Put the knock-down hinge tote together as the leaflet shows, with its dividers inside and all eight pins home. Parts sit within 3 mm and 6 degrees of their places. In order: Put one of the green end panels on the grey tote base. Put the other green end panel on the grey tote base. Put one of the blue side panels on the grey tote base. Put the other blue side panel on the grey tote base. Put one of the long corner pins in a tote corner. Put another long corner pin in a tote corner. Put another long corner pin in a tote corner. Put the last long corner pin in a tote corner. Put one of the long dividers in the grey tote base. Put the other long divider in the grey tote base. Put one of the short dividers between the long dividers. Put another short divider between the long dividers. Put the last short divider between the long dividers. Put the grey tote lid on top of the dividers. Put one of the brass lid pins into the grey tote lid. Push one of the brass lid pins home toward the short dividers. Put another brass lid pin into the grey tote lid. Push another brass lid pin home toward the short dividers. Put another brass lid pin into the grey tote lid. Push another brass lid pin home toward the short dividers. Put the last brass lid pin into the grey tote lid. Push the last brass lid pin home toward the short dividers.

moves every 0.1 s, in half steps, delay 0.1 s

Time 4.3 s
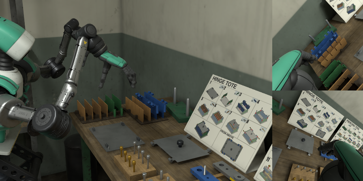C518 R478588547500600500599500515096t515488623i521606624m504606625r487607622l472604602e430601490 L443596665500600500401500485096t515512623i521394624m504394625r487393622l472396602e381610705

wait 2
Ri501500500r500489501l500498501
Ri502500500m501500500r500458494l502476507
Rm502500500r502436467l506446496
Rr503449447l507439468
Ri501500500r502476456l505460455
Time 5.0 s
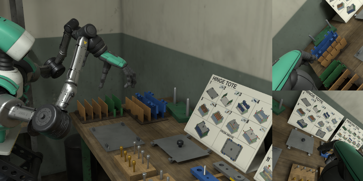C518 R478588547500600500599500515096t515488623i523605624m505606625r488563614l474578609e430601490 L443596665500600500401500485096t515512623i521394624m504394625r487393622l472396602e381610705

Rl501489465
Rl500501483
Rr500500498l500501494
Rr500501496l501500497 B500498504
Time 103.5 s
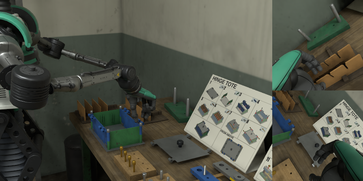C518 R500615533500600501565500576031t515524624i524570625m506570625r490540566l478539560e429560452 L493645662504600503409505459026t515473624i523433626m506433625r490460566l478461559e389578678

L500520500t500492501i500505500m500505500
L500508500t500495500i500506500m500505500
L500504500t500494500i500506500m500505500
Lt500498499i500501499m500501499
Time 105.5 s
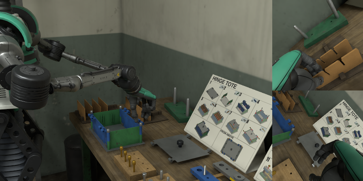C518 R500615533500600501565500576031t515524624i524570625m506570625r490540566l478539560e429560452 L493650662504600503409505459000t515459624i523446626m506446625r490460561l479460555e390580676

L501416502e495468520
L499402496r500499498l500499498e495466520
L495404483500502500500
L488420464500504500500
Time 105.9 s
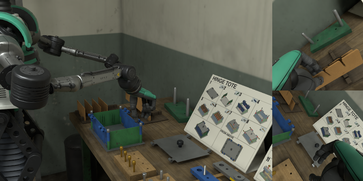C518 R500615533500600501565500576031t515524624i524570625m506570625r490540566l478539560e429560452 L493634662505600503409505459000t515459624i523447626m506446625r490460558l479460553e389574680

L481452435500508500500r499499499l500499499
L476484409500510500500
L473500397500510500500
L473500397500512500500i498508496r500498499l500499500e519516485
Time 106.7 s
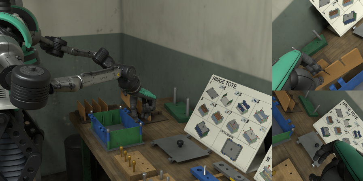C518 R500615533500600501565500576031t515524624i524570625m506570625r490540566l478539560e429560452 L484624627507600502404507472000t515459624i523446625m506446625r490457556l478458551e393576677

L475504405500510500500
L478508417500510500500
L485516442500508500500
L492522469
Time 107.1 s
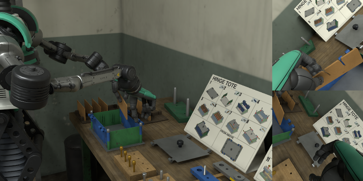C518 R500615533500600501565500576031t515524624i524570625m506570625r490540566l478539560e429560452 L479625606507600502403508479000t515459624i523446625m506446625r490457556l478458551e399582669

L495516489
L498506499
hold
hold
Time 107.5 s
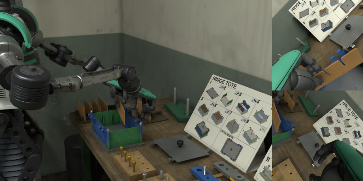C518 R500615533500600501565500576031t515524624i524570625m506570625r490540566l478539560e429560452 L478628602507600502402507481000t515459624i523446625m506446625r490457556l478458551e400585667

L500512500
L498524499502500501500
L498524499502492501500e506506490
L500512500500484500500
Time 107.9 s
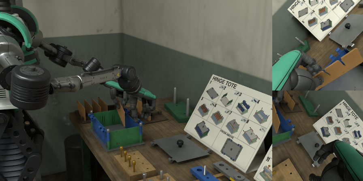C518 R500615533500600501565500576031t515524624i524570625m506570625r490540566l478539560e429560452 L478630602507600503402507481000t515459624i523446625m506446625r490457556l478458551e400585667

L500504500500478500500
L500502500500474500500
L499500498500478500500
L500500500502484499500
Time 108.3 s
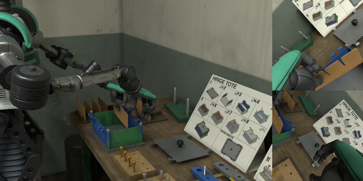C518 R500615533500600501565500576031t515524624i524570625m506570625r490540566l478539560e429560452 L478632602506600504406507466000t515459624i523446625m506446625r490457556l478458551e402588663

L500508500
L500514500
L500516500t501484494i499508497
L500516500
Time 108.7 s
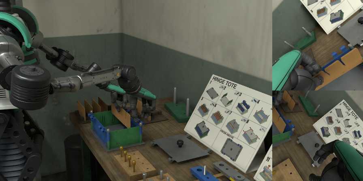C518 R500615533500600501565500576031t515524624i524570625m506570625r490540566l478539560e429560452 L478634602506600505409507459000t515459624i523446625m506446625r490457556l478458551e402589661

hold
hold
hold
hold
hold
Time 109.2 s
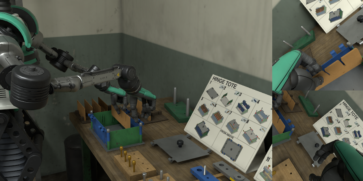C518 R500615533500600501565500576031t515524624i524570625m506570625r490540566l478539560e429560452 L478636602506600505409507460000t515459624i524446625m506446625r490457556l478458551e402590661

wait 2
L498518501
L498538501
L498546501
L498546501499500498500e495508495
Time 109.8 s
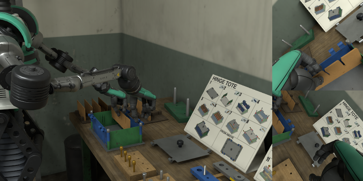C518 R500615533500600501565500576031t515524624i524570625m506570625r490540566l478539560e429560452 L478640602506600505409507460000t515459624i524446625m506446625r490457556l478458551e401591660

L500544500e497506495
L500538500t501488496i498506498m500506498
L498524501t500496499i499502499m500502499
Lt500501500i500499500m500499500
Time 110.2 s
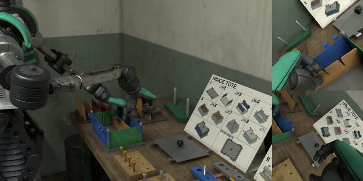C518 R500615533500600501565500576031t515524624i524570625m506570625r490540566l478539560e429560452 L478649602507600505409508460000t515459624i524446625m506446625r490457556l478458551e400593659

L500502500t500501500
Lt500502500i500498500m500498500
Lt500502500i500498500m500497500
Lt500506500i500494500m500494500r500501501l500501501
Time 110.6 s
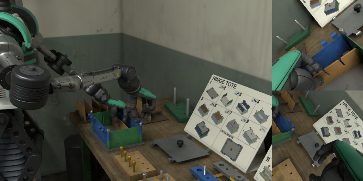C518 R500615533500600501565500576031t515524624i524570625m506570625r490540566l478539560e429560452 L477651602507600505409508460002t515462625i524445625m506445625r490457556l478458551e400593659

Lt500510500i500490500m500490500r500501502l500500503
Lr500502506l500501504
Lr500501504l501502506
Lr500503504
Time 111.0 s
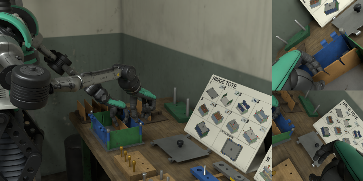C518 R500615533500600501565500576031t515524624i524570625m506570625r490540566l478539560e429560452 L477651602507600505409508460020t515470625i523436625m506435625r490458559l478458553e400593659

L500494500r500502503l500501502
L500470500r500501503l500500502
L501442502t500501500
L503418510
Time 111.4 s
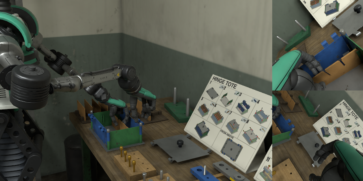C518 R500615533500600501565500576031t515524624i524570625m506570625r490540566l478539560e429560452 L478648602507600505409508460023t515472624i523434625m506434625r490461563l478460558e400593659

L507410521t500502500i500499500m500499500r500499502e512468524
L519434549l501501501e503464534
L531466581e488466542
L538488598e476470543
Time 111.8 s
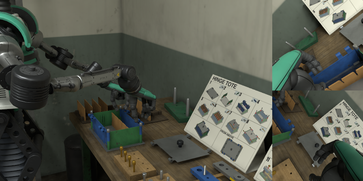C518 R500615533500600501565499576031t515524624i524570625m506570625r490540566l478539560e429560452 L479632608507600505409508460026t514474624i524433625m506433625r490460566l478461559e401587664

L537496602499500502500e475470540
L539498601e478470535
L541500601e483474529
L540498599
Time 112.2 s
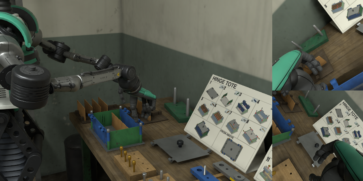C518 R500615534500600501565500576031t515524624i524570625m506570625r490540566l478539560e429560452 L487631629505600504409507460026t514474624i524433625m506433625r490460566l479461560e396580673

L540498599498500501500
L538500600
L538506598
L532526585
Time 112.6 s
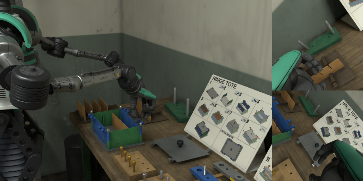C518 R500615533500600501565500576031t515524624i524570625m506570625r490540566l478539560e429560452 L496631650505600503409506460026t514474624i524433625m506433625r490460566l479461560e394576677

L526542568498498501500
L515546542
L507540519
L500524506
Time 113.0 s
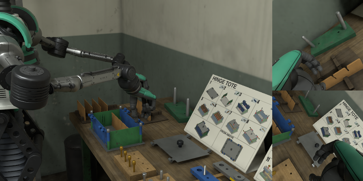C518 R500615533500600501565500576031t515524624i524570625m506570625r490540566l478539560e429560452 L502638665504600502409504459026t514474624i524433625m506433625r490460566l479461560e395577676

L498508501
hold
hold
hold
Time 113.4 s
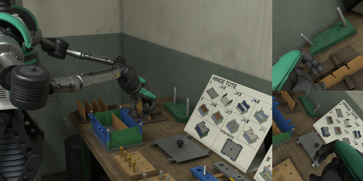C518 R500615533500600501565500576031t515524624i524570625m506570625r490540566l478539560e429560452 L502641666504600502409505459026t514474624i524433625m506433625r490460566l479461560e395578675

hold
hold
L501500498
hold
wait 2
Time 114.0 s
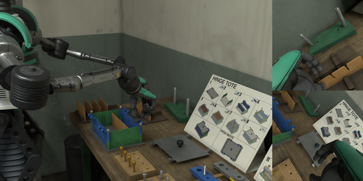C518 R500615533500600501565500576031t515524624i524570625m506570625r490540566l478539560e429560452 L502641666504600502409505459026t514474624i524433625m506433625r490460566l479461560e395578675

L501518502
L501538502e504506493
L500542500
L500532500t501496500i500503500m500503500
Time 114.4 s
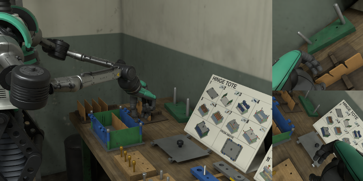C518 R500615533500600501565500576031t515524624i524570625m506570625r490540566l478539560e429560452 L502646666504600502409505459026t514474624i524433625m506433625r490460566l479461560e396579674

L500520500t501494500i500505500m500505500
L498510501i500505500m500505500
Lt500495500i500505500m500505500
L500500500t500496500i500505500m500505500
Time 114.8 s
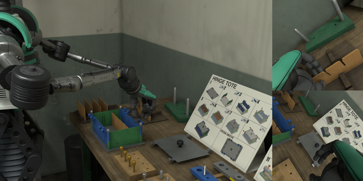C518 R500615533500600501565500576031t515524624i524570625m506570625r490540566l478539560e429560452 L502650666504600502409505459016t515469624i524438625m506438625r490460566l479461560e397580673

Lt500499500i500501500m500501500
Lt500494498i500503499m500503499r500500499l500500499
Lt500496500i500505500m500505500r499500500l500499500
Lr499500500l500499500
